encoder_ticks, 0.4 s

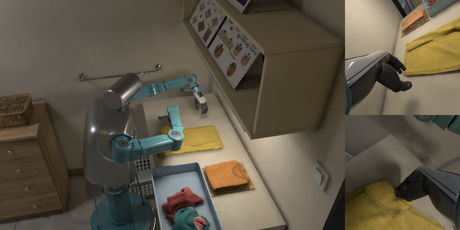R joints 90 -13 -89 74 72 -54 9, 420 240 42, 0 0 -100, 17 99 0, 0, tips 14 37 125, 20 51 126, 3 49 126. L joints 79 41 -45 73 86 -81 -37, 624 260 117, 0 0 -100, -51 86 0, 37, tips 15 -21 124, 21 -73 126, 4 -73 125. Torso joints 208. Base. Camera 183 -1419 1378, 12 79 -60, 99 -17 -3
3069,1895,1034,2893,2862,1438,2149,0,14,37,125,20,51,126,3,49,126,2945,2519,1533,2882,3030,1126,1625,37,15,-21,124,21,-73,126,4,-73,125,208,0,0,2048

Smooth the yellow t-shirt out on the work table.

3091,1927,1054,2945,2871,1412,2165,0,17,56,118,20,37,120,4,44,123,2945,2519,1533,2882,3030,1126,1625,37,15,-21,124,21,-73,126,4,-73,125,208,0,0,2048
